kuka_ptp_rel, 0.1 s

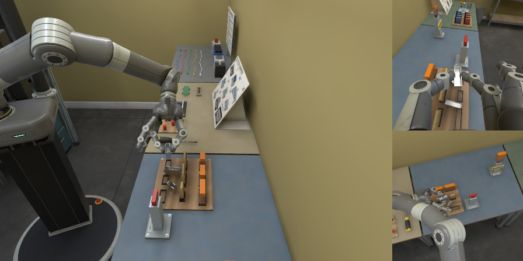R joints -56 62 44 81 135 -120 90, 352 564 197, 77 -27 -58, -32 -95 2, 9, tips 0 -17 175, 30 95 176, 0 15 177, -30 96 176. Torso joints 856. Base. Camera 974 432 721, -76 29 -59, 36 93 0

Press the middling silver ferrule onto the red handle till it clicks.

PTP_REL {A1 2.75, A2 -0.74, A3 0.40, A4 0.69, A5 -0.77, A6 0.67, A7 -1.63}
GRIP(0.0)
